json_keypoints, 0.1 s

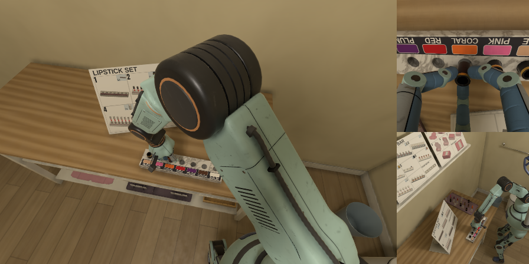R 384 307 67, 8 -15 -99, 72 69 -5, 16, tips 0 -16 145, 14 8 146, -14 8 146. Base. Head -3 56. Camera 41 206 746, 56 -3 -83, -5 -100 0
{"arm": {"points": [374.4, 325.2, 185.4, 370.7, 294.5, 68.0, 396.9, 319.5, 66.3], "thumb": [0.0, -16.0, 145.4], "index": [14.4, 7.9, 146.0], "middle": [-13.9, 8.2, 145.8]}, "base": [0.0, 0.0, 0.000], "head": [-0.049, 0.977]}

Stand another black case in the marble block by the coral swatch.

{"arm": {"points": [374.7, 324.9, 180.4, 376.1, 299.7, 62.6, 391.5, 314.4, 61.6], "thumb": [0.0, -9.3, 142.5], "index": [5.8, 1.9, 141.6], "middle": [-5.4, 3.1, 141.8]}, "base": [0.0, -0.1, 0.000]}
